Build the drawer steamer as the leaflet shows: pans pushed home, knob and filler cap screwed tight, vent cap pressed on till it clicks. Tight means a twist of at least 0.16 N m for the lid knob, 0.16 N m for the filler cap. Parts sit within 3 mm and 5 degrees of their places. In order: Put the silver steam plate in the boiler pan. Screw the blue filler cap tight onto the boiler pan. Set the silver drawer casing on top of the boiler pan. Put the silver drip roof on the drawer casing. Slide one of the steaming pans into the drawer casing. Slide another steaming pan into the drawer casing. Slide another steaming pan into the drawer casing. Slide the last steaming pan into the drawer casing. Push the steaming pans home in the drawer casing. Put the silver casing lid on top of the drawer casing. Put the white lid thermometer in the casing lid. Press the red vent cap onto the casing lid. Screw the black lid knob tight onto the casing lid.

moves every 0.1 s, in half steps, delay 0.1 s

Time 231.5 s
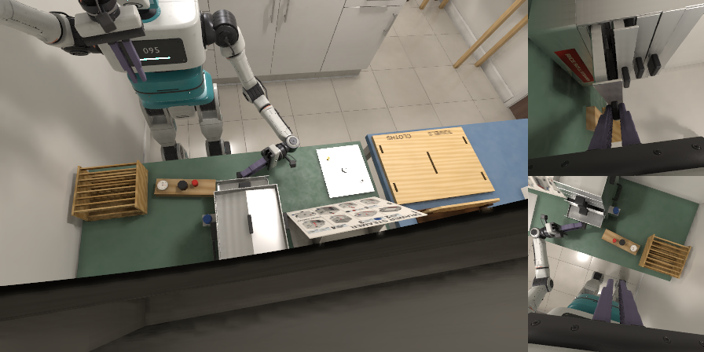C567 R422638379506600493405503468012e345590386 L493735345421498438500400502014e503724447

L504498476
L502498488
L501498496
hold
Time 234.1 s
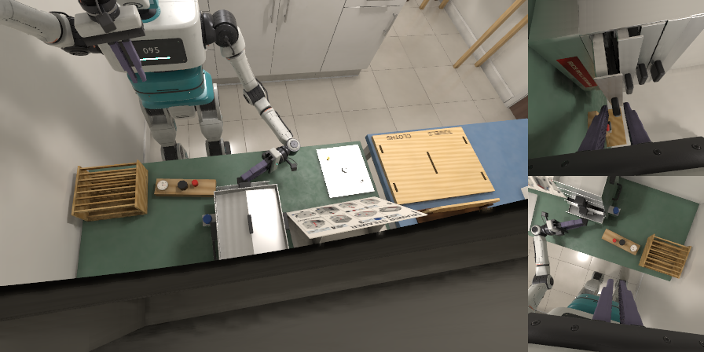C567 R422638379506600493405503468012e345591386 L493736346421499438500400502032e503724449

L496498534
L495494526500500502491
L497488516
L499484506500500500500
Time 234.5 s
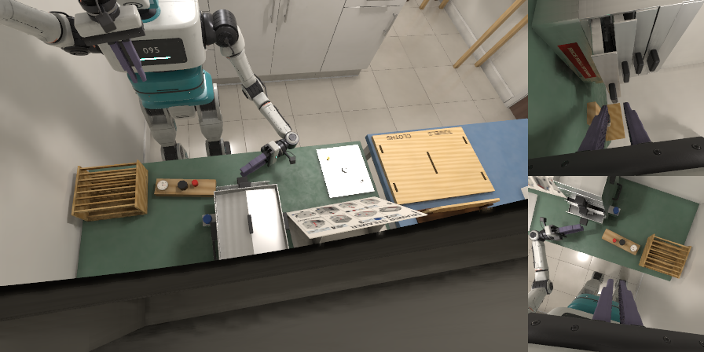C567 R422638379506600493405503468012e345591386 L492735353422499438500400501022e501725455

L498486498
L499488494
hold
hold
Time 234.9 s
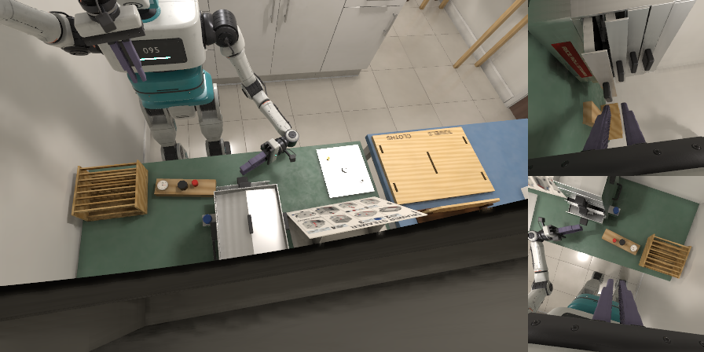C567 R422638379506600493405503468012e345590386 L492732352422499438500400501023e501725455

hold
L499500496
L500498490
L501498486
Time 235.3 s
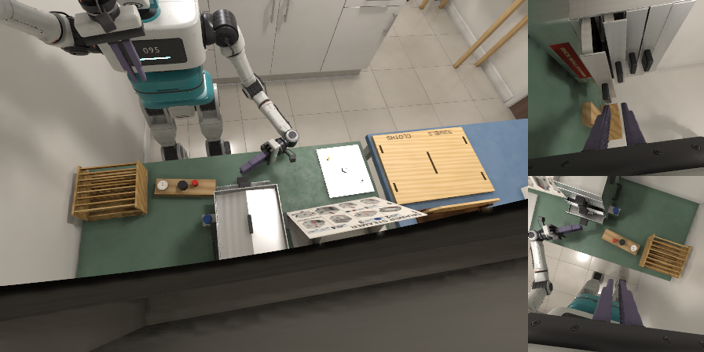C567 R422638379506600493405503468012e345590386 L492732351422499438500400501023e502725454

L501500484
L502500478
L503500472
L503500470
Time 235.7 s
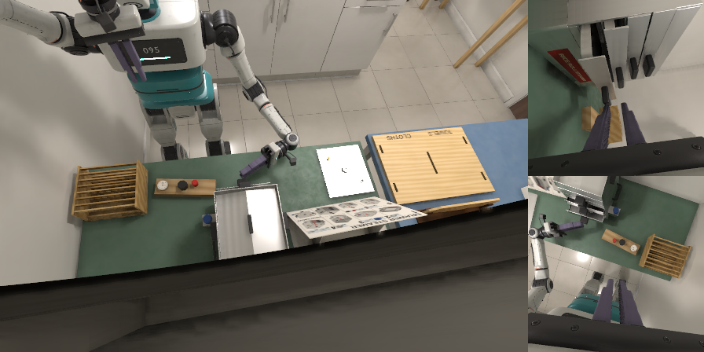C567 R422638379506600493405503468012e345590386 L492732346422499438501400501023e503724449

L504500468
L505500470
L505500474
L502500480
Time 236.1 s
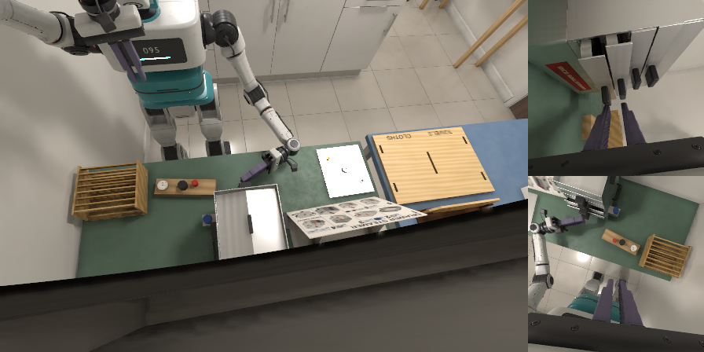C567 R422638379506600493405503468012e345590386 L493732340422499438500400501023e504723443

L501500482
hold
hold
hold
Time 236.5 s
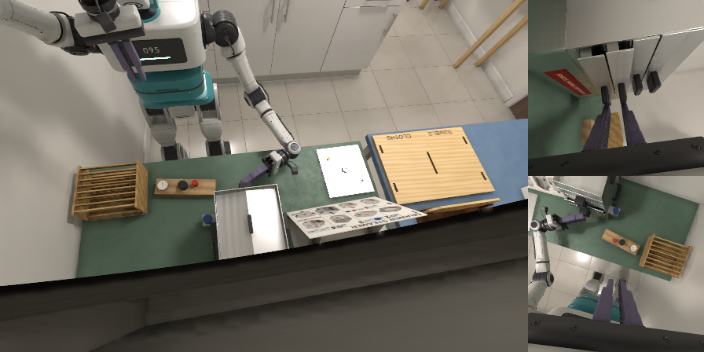C567 R422638379506600493405503468012e345590386 L493732338422499438500400501023e504723441

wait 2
L501500496
L501500492
L502500490
L502502490
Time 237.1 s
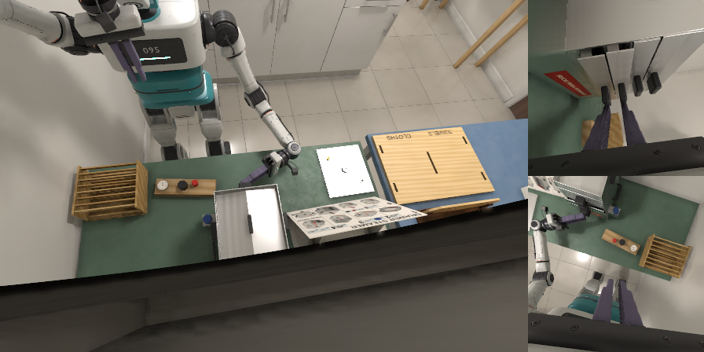C567 R422638379506600493405503468012e345590386 L494732337422499438500400501023e505723440

L504500491
L502500490
L499502492
L499502492
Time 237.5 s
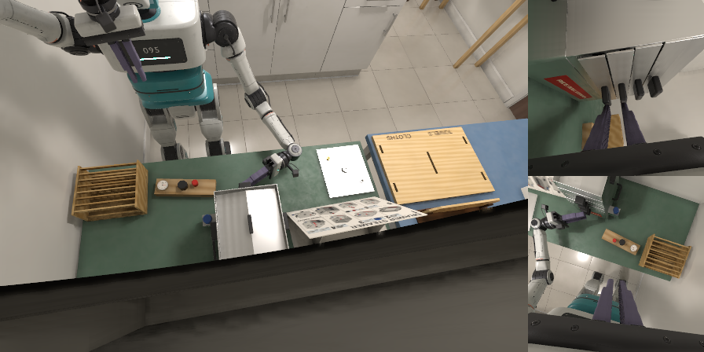C567 R422638379506600493405503468012e345590386 L494732335422499438500400501023e505722438

L501500492
L503500492
L506500491
L506500489
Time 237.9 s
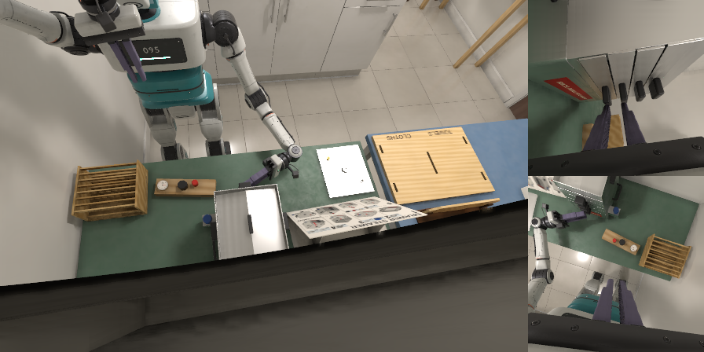C567 R422638379506600493405503468012e345590386 L494732334421499439500400501022e506721437

L500500500500498500500
hold
hold
L500500498
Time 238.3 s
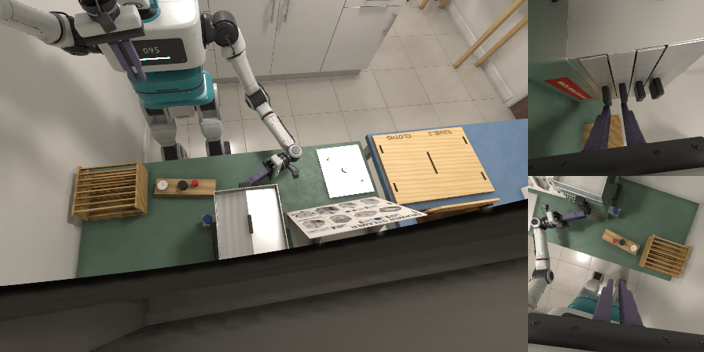C567 R422638379506600493405503468012e345590386 L494732334421499438500400501023e505722437

hold
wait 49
L502498500
L503496507
L505496519
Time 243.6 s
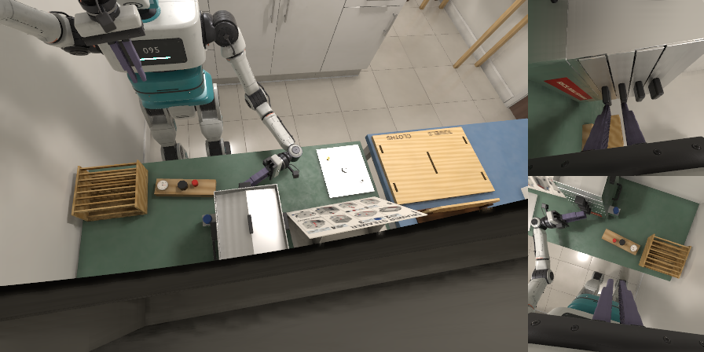C567 R422638379506600493405503468012e345590386 L495732335422499438500400501023e506722438

L510494536500500498500
L520492548501502494504
L533492553506504487500
L546492551510506481508
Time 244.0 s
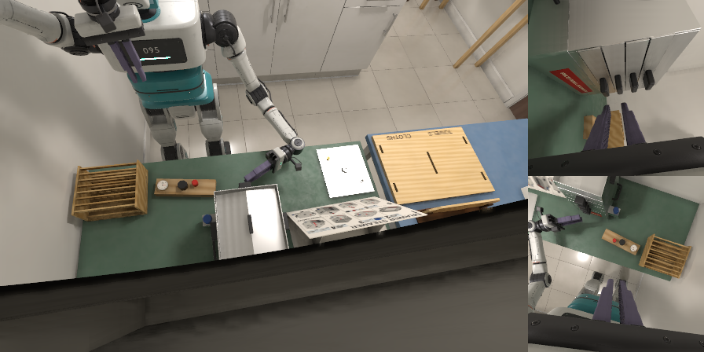C567 R422638379506600493405503468012e345591386 L499730345421505439495400498023e508722446

L556494547511508476500
L561498544513508472504
L562500540514508470500
L562500538514508470504
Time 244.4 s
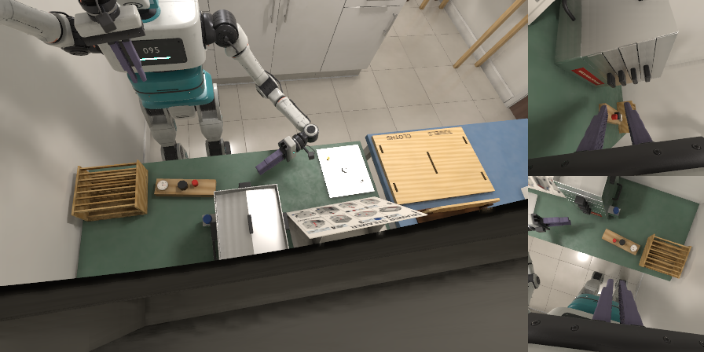C567 R422638379506600493405503468012e345591386 L512729354421527445474404490035e520715451

L564498540514508470500
L565498542514510470505
L565500542514510470500
L563500542513508472504
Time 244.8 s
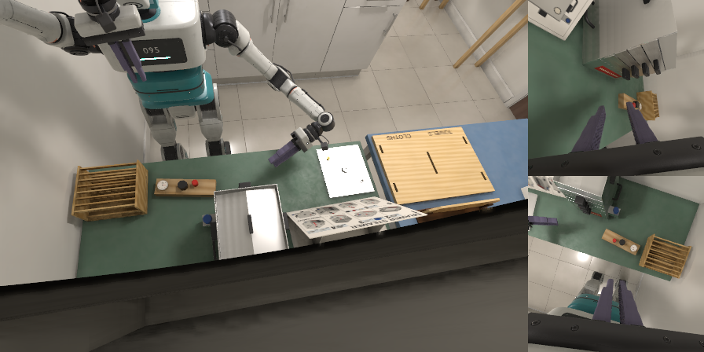C567 R422638379506600493405503468012e345591386 L527729364427551454451414483044e531705454

L561500542513508472500
L561498542514508470504
L565498543514508470500e541440522
L571502544514508470500
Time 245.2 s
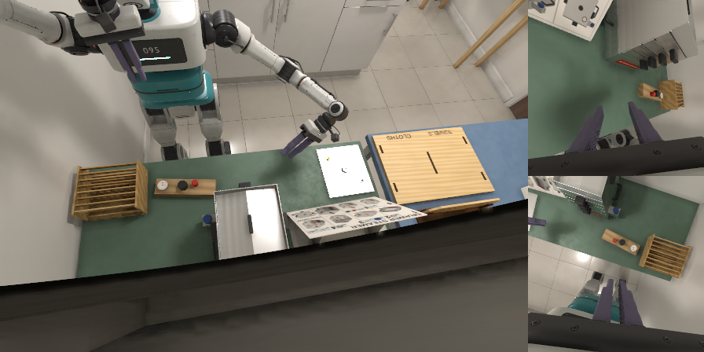C567 R422638379506600493405503468012e345591386 L541729373438570464432430478051e540694457

L579504547514508470500
L583506548513508472500
L587508548513508472500e523450508
L591510549513508472503
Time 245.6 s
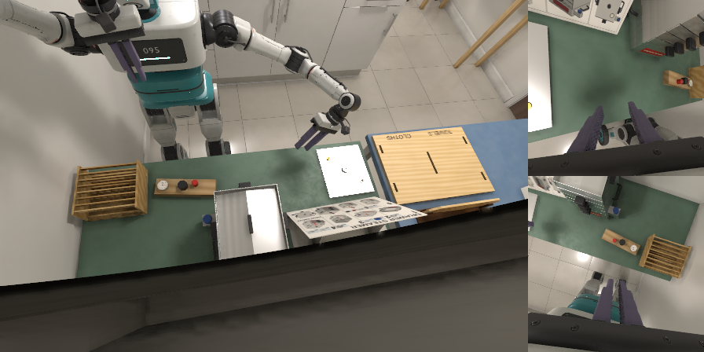C567 R422638379506600493405503468012e345591386 L560730384454585475417448477051e546683459

L592512551514506470500
L590512551514506470504
L589512549514508470500
L589508547511508472500
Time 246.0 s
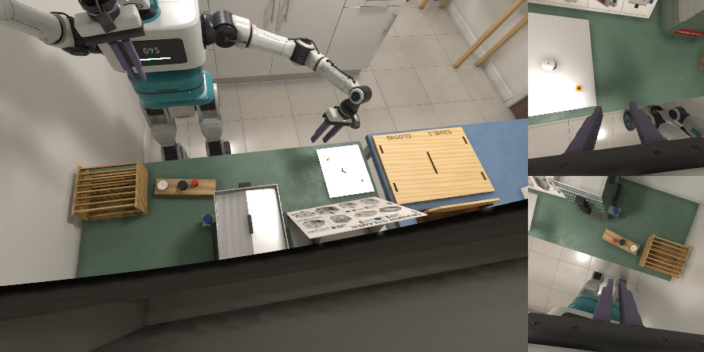C567 R422638379506600493405503468012e345591386 L583733396475596488406473478055e549675459

L589504549513508472500
L587502546513506472500
L578502539511506474500
L566500528508506477505
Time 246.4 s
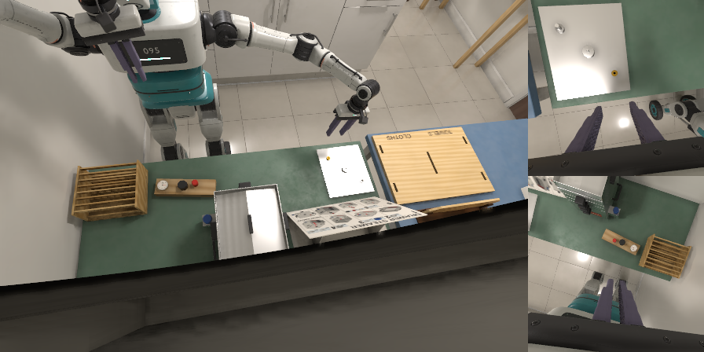C567 R422638379506600493405503468012e345591386 L599733405492600496402491482055e550669459

L545500520507504485500
L526502513504500491500
L511504504
L504500501500500498496
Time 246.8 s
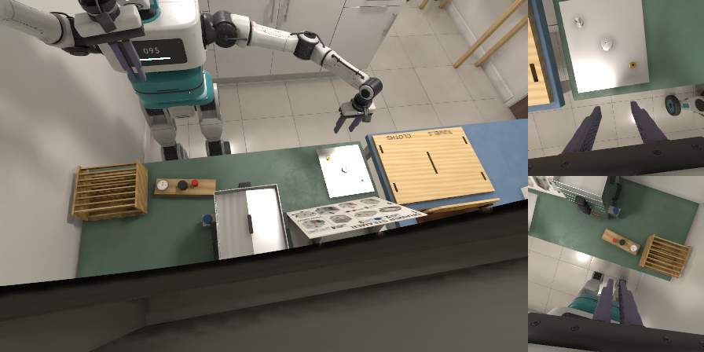C567 R422638379506600493405503468012e345591386 L606734408500600499401500483060e550668459

hold
hold
L498502500500500500507
hold
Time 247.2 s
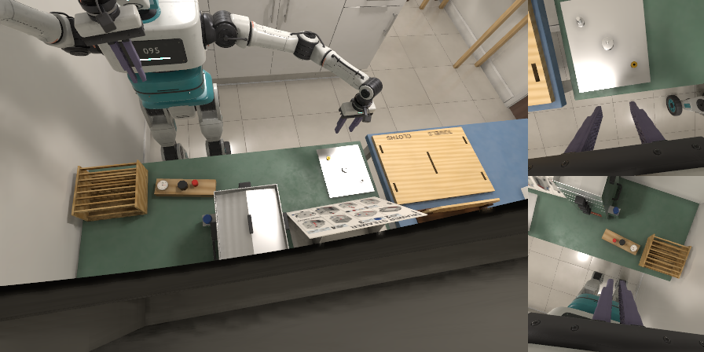C567 R422638379506600493405503468012e345591386 L606734408500600499401500483057e550668459

L500500500
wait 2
B501500500
B509500500
B523500501
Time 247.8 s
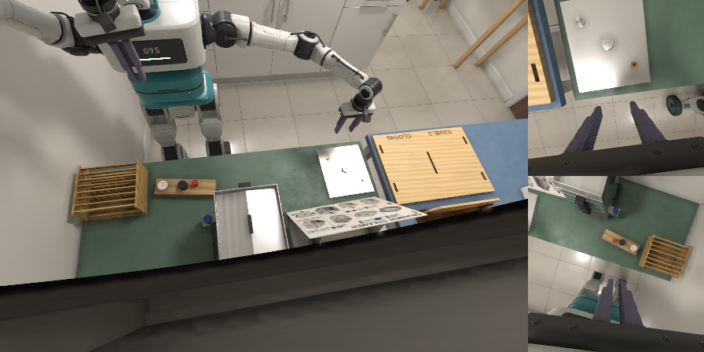C567 R422638378506600493405503468012e345591384 L606733407500600499401500483057e550668457

B538500501
B549500501
B554500501
B552500501
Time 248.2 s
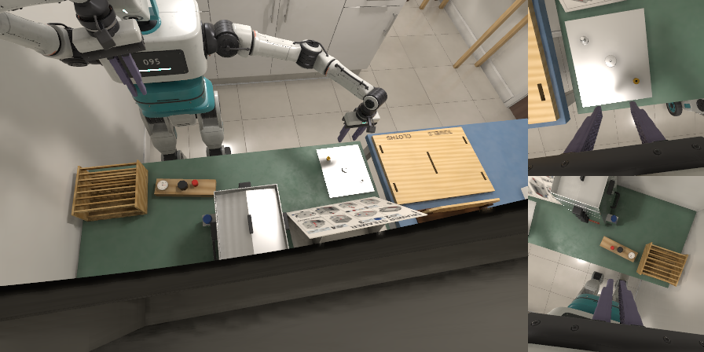C567 R425638361506600493405503468012e349591364 L609734391500600499402500483057e554668438

B545500501
B533500500
B517500500
hold
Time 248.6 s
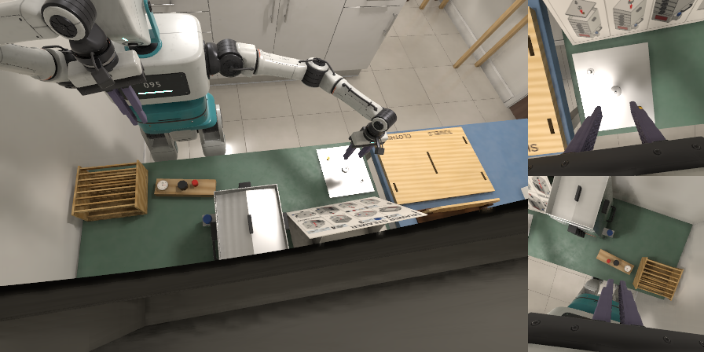C567 R429639342506600493405503468012e352591349 L613734373500600500402500483057e557668423

hold
hold
hold
hold
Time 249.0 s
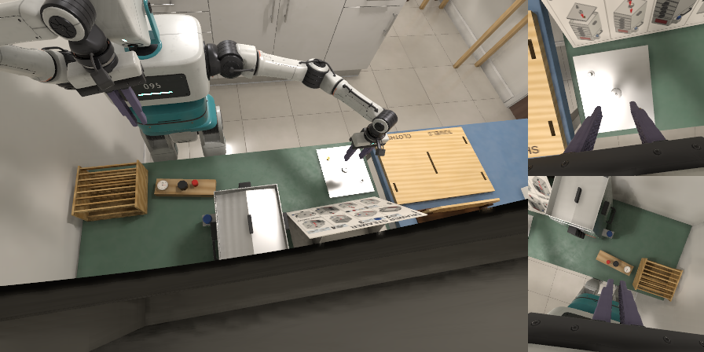C567 R428638343506600493405503467012e352591350 L612734374500600499402500482057e557668424

hold
hold
L500508498500500500503
L501520496500500500495
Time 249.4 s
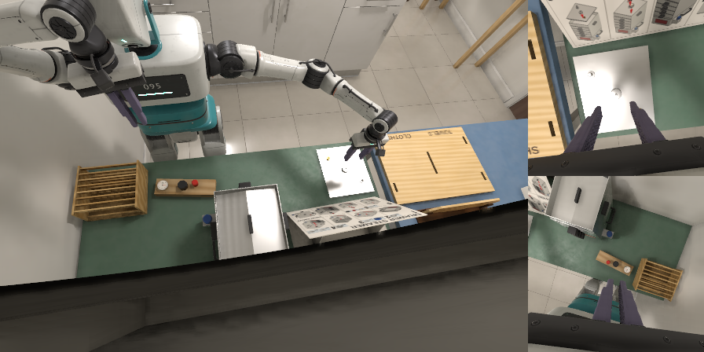C567 R428638343506600493405503467012e352591350 L613734373500600499402500483057e557669423

L499538494
L500552492500500500491
L501560492
L501556492
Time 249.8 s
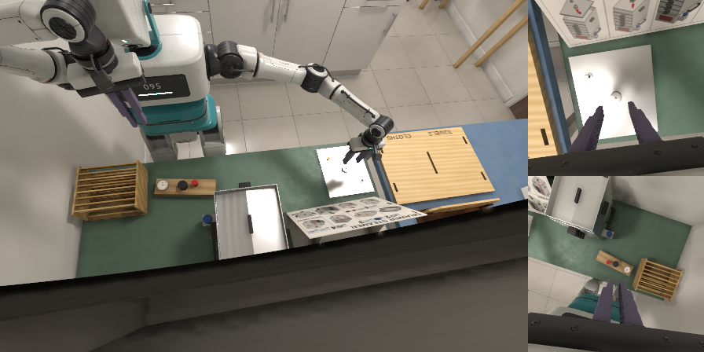C567 R428638343506600493405503467012e352591350 L612743372500600500402500482048e555674420

L499540494
L501524496
hold
L500502500500500500503
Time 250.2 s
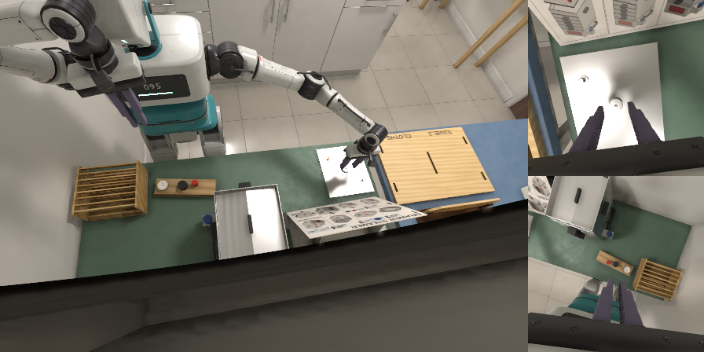C567 R428638343506600493405503467012e352591350 L612751371500600500402500483048e554678418

L500500500
hold
hold
L500500500500500500495
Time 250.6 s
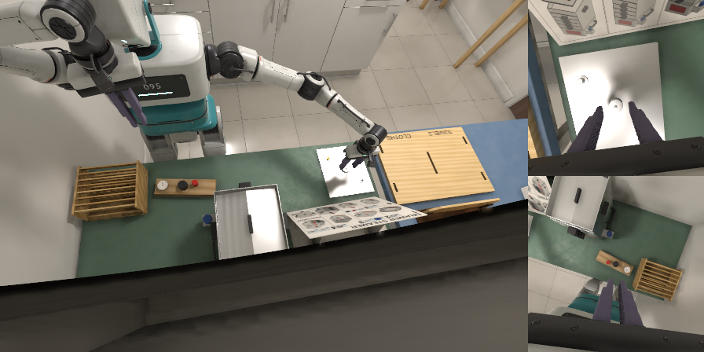C567 R428638343506600493405503467012e352591350 L612751371500600500402500483051e554678418

hold
hold
L500506500500500500496
L500514500
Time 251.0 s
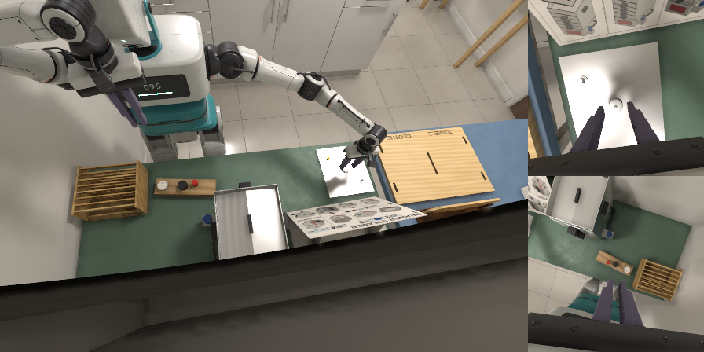C567 R428638343506600493405503467012e352591350 L612752371500600500402500483042e554678418

L500520500
L500522498
L500520498
L500516500
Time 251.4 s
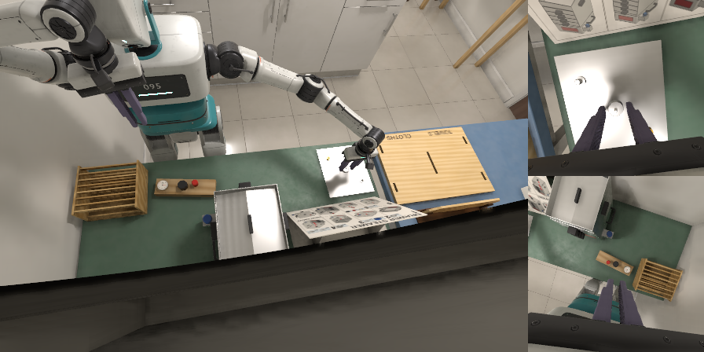C567 R428638343506600493405503467012e352591350 L612757371500600500402500482042e554680416

L500510500
L502506500
hold
hold
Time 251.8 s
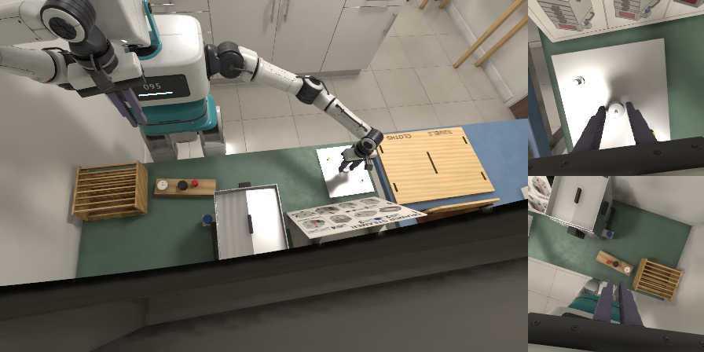C567 R428638343506600493405503467012e352591350 L613758371500600500402500483042e553680415

hold
L500500500500500500460
L500500500500500500460
L500500500500500500460
L500500500500500500465
L500500500
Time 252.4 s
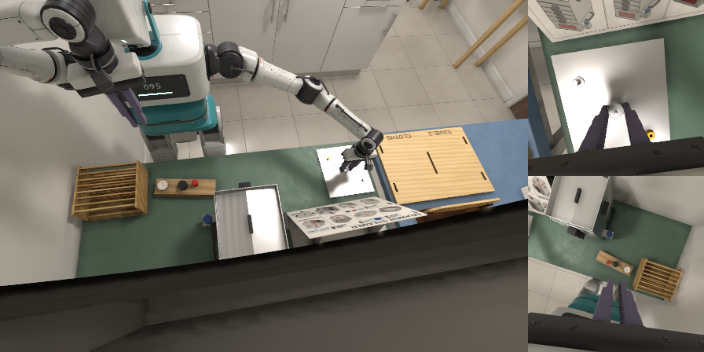C567 R428638343506600493405503467012e352591350 L613758371500600500402500483031e553680415

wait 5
L500494502
L500486502
L500474500
L498466500
L500462500
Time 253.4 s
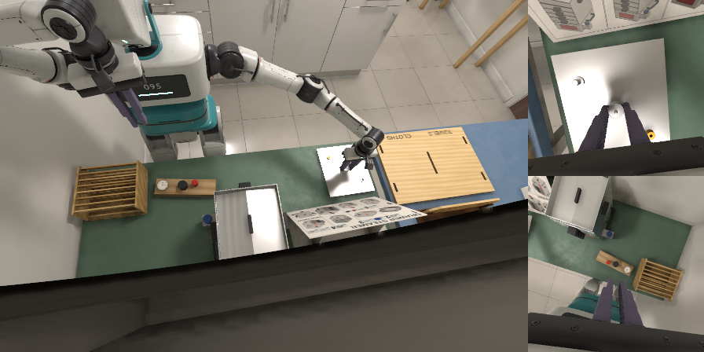C567 R429638343506600493405503467012e352591350 L612755371500600500402500483031e554679418

L500468500
L500478500
L500486498
hold
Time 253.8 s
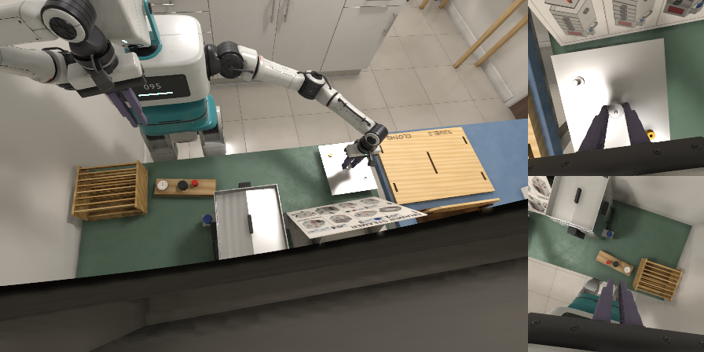C567 R429638343506600493405503467012e352591350 L612749371500600500402500483031e555677418

hold
hold
hold
hold
Le505484505
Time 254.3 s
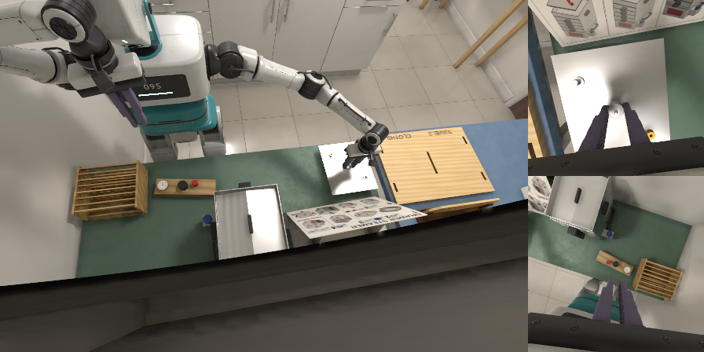C567 R429638343506600493405503467012e352591350 L612749371500600500402500483031e555677418

Le509472508
Le509468506
Le507470503
Le506474501
